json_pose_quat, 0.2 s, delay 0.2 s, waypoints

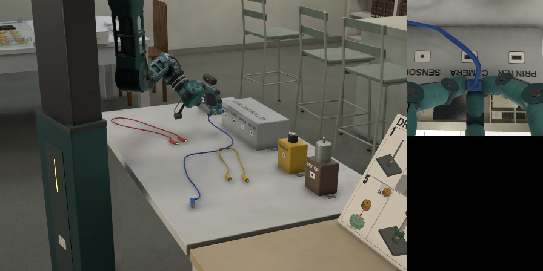R 456 53 951, 80 -25 -54, 51 76 41, 6, tips 0 -16 151, 13 7 151, -2 1 147. Base. Camera -765 -1449 1538, 57 75 -34, 79 -61 0
{"arm": {"position": [0.456, 0.053, 0.951], "rotation": [0.475, 0.344, 0.808, 0.049], "gripper": 0.006, "thumb": [0.000, -0.016, 0.151], "index": [0.013, 0.007, 0.151], "middle": [-0.002, 0.001, 0.147]}, "base": [0.000, 0.000, 0.000]}

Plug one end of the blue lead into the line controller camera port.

{"arm": {"position": [0.457, 0.052, 0.945], "rotation": [0.477, 0.346, 0.807, 0.044], "gripper": 0.000, "thumb": [0.002, 0.005, 0.139], "index": [-0.008, -0.014, 0.133], "middle": [0.001, -0.001, 0.145]}, "base": [-0.001, 0.000, 0.000]}
